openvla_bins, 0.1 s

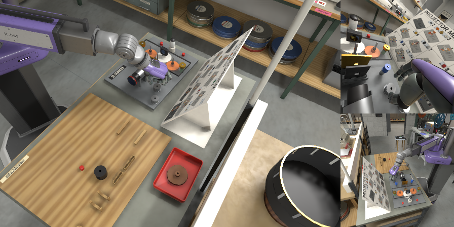R -51 -133 1021, -7 55 83, 99 -5 11, 40, tips 14 20 122, 24 75 123, 6 75 123, -9 31 79, -18 32 70. Base. Camera 842, 6 -56 -83

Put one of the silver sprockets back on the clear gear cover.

128 128 129 128 128 128 109 128 128 128 128 128 128 128 128 128 128 128 128 128 128 128 128 128 128
